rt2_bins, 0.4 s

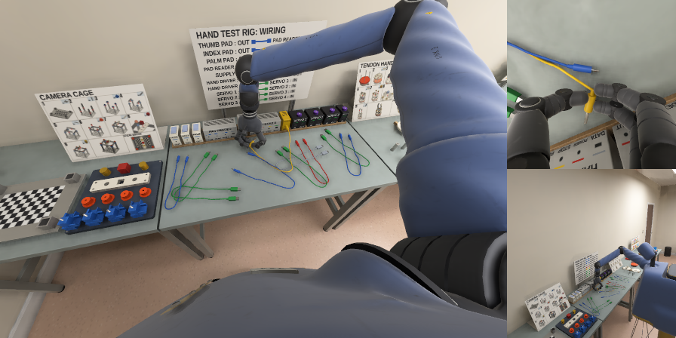R 736 -132 21, 0 0 -100, 54 84 0, 7, tips 0 -16 158, 15 13 159, -15 13 160. Base. Head -12 52. Camera 130 -21 624, 60 -12 -79, -21 -98 0

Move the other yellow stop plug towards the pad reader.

0 129 143 132 127 128 178 255 128 128 128 128 128 128 128 128 128 128 128 128 128 128
